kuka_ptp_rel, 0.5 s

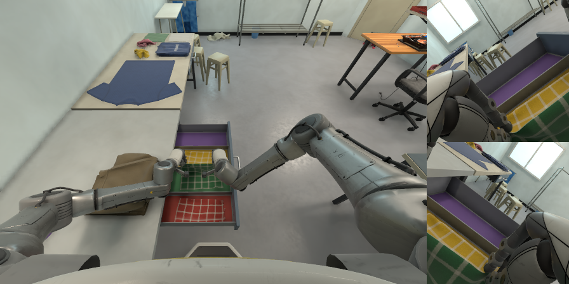R joints 65 23 -123 90 -3 -66 137, 587 -11 799, 24 6 -97, 96 9 25, 0, tips 17 41 134, 26 55 136, 6 55 135, -11 51 132. L joints 27 42 -74 95 -20 -49 96, 587 162 800, 24 -7 -97, -97 8 -25, 0, tips 17 -41 136, 26 -53 135, 6 -55 135, -11 -51 132. Torso joints 859. Base. Head 0 52. Camera 131 1 1551, 62 0 -79, 0 -100 0

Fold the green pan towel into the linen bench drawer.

R: PTP_REL {A1 -5.23, A2 -1.15, A3 2.09, A4 -4.80, A5 -5.78, A6 -1.76, A7 -0.94}
R: GRIP(0.2)
L: PTP_REL {A1 -2.83, A2 -2.29, A3 1.49, A4 -5.07, A5 -8.96, A6 2.81, A7 4.41}
SET_torso({t1 -2.0})
